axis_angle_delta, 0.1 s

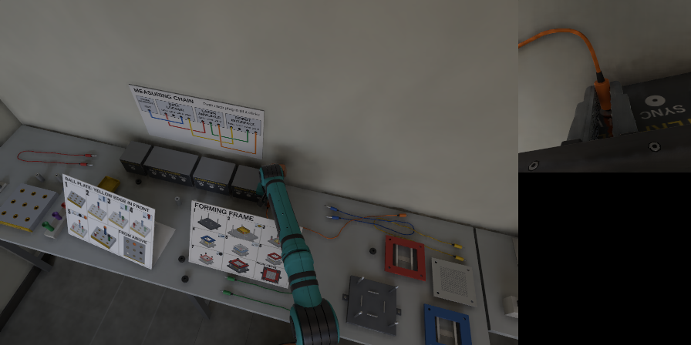R 802 113 57, -1 0 -100, 29 96 0, 14. Base. Camera 136 198 1268, 57 -3 -82, -4 -100 1

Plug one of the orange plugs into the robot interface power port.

position: 0.8 -0.3 0.0; rotation: -0.18 -0.98 0.10 0.5; gripper: 0.0
base: 0.0 0.0 0.0
